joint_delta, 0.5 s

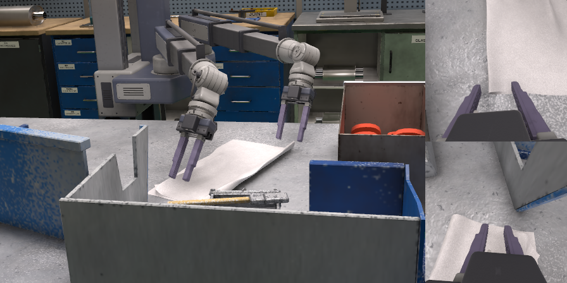R joints 64 158 161 -30 -63 49, 310 -964 57, -21 -60 -77, -96 28 4, 26. L joints -52 208 219 27 -72 -58, 520 -608 40, -15 -51 -85, -96 27 0, 51. Torso joints 533. Camera 699 -2167 550, -24 92 -31, 97 23 -5

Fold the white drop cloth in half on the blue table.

R470534534523451562503 L495512512516482457479
